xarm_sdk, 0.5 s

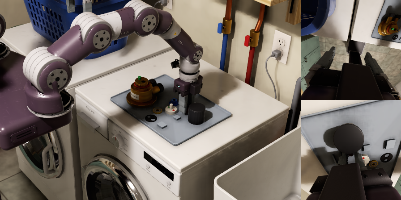R 574 -220 28, 0 0 -100, -100 -1 0, 25. L 409 184 292, 0 0 -100, 0 -100 0, 94. Base. Camera -492 -1236 1031, 55 62 -55, 76 -65 2
right.set_servo_cartesian([573.8, -220.0, 28.3, 179.7, 0.2, -89.6])
right.set_gripper_position(226)
left.set_servo_cartesian([409.4, 183.7, 291.6, -180.0, 0.1, 0.0])
left.set_gripper_position(850)
base.move(0.0, 0.0, 0.0)

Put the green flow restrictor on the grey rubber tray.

right.set_servo_cartesian([574.1, -219.7, 55.7, 179.8, 0.3, -89.6])
right.set_gripper_position(225)
left.set_servo_cartesian([409.4, 183.6, 291.7, -180.0, 0.1, 0.0])
base.move(-0.1, -0.2, 0.0)
